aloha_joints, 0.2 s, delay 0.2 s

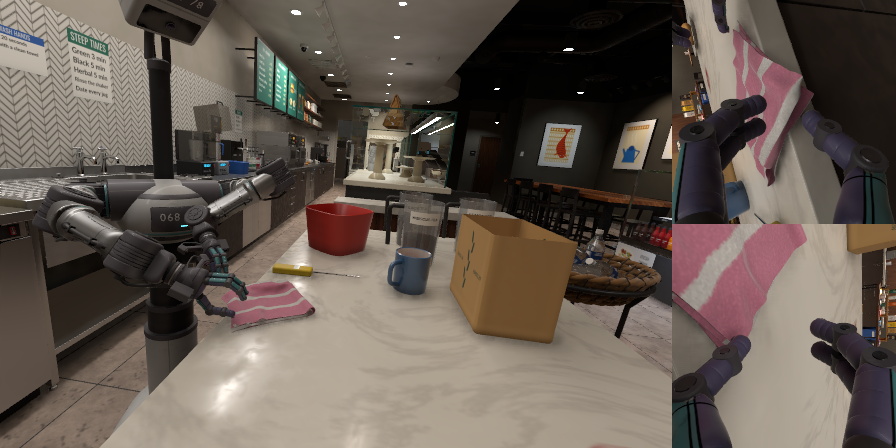R joints 97 10 64 42 -11 -36 -56, 538 10 918, 43 77 -47, 40 31 86, 34, tips 0 -25 97, 8 20 97, -8 20 97. L joints 116 16 60 127 40 83 -57, 374 37 901, 86 -1 -50, -50 1 -86, 20, tips 0 16 96, 8 -15 97, -8 -15 97. Torso joints 228. Camera 1007 -164 1176, -76 61 -22, 61 79 8
[2.020, 0.282, 1.044, 2.215, 0.693, 1.448, -1.001, 0.24, 0.000, 0.016, 0.096, 0.008, -0.015, 0.097, -0.008, -0.015, 0.097, 1.697, 0.178, 1.120, 0.730, -0.186, -0.624, -0.974, 0.41, 0.000, -0.025, 0.097, 0.008, 0.020, 0.097, -0.008, 0.020, 0.097, 0.228]

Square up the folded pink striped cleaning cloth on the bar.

[2.176, 0.425, 1.151, 2.327, 0.951, 1.348, -1.164, 0.37, 0.000, 0.023, 0.096, 0.008, -0.022, 0.097, -0.008, -0.022, 0.097, 1.604, 0.369, 1.302, 0.833, -0.173, -0.807, -1.374, 0.36, 0.000, -0.022, 0.096, 0.008, 0.020, 0.097, -0.008, 0.020, 0.097, 0.228]
